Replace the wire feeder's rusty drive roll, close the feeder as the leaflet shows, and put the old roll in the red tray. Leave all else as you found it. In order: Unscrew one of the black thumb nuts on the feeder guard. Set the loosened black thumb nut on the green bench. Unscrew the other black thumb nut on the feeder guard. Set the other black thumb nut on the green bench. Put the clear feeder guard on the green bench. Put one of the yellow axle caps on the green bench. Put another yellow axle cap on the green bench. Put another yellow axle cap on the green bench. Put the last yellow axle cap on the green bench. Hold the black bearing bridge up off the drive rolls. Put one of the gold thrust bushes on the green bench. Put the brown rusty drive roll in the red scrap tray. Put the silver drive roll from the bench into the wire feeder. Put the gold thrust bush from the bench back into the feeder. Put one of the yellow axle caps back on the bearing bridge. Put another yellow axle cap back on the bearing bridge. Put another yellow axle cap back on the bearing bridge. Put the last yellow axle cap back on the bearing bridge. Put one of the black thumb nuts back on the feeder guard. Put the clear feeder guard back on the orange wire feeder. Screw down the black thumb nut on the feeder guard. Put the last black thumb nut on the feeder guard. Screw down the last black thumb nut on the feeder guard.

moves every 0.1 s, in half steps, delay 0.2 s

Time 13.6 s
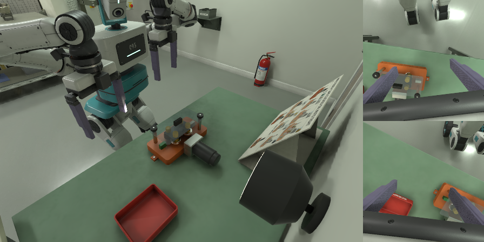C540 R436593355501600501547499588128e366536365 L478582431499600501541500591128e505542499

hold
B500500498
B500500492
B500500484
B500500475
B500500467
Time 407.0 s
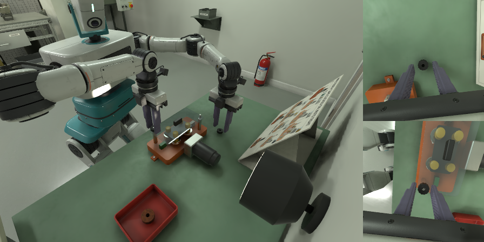C540 R469620383500600498571498430036e424543321 L540633403502600501573499432044e513568472

R500500500500500500497
hold
R500500500500500500497
hold
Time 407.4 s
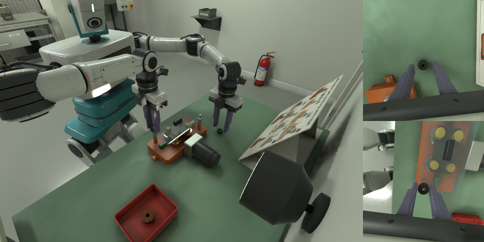C540 R469620383500600498571498430030e424543321 L540633403502600501573499432044e513568472

R500500500500500500497
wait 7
R500500500500518500500
R500500500500550500500
R500500500500570500500
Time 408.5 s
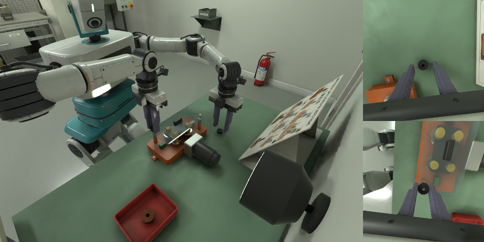C540 R469620383500600498570498429027e424543321 L540633404502600501573499432044e513568472

R500500500500576500500
R500500500500578500500
R500500500500578500500
R500500502500578500500
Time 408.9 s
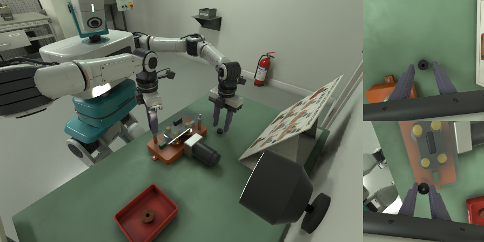C540 R471620383499600498524498403027e423540322 L540633404502600501573499432044e513568472

R500500502500578500500
R500500500500576500500
R500500500500576500500
R500500500500578500500
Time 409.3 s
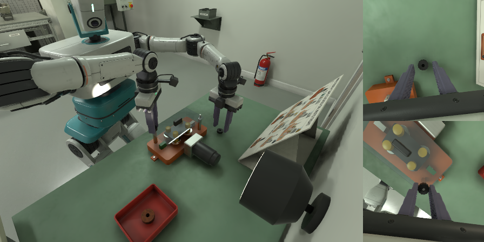C540 R473620382498600499465498406027e422537323 L540633403502600501573499432044e513568472

R500500502500578500500
R500500502500578500500
R500500500500578500500
R500500500500578500500
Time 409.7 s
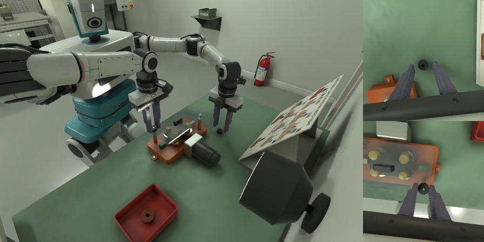C540 R474620379498600500419498442027e421534324 L540633403502600501573499432044e513568472

R500500500500470500500
hold
hold
hold
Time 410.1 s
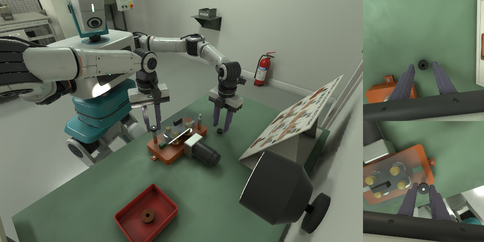C540 R474620379498600501413498451027e421534324 L539633404502600501573499432044e513568472

hold
R500500500500500500515
hold
hold
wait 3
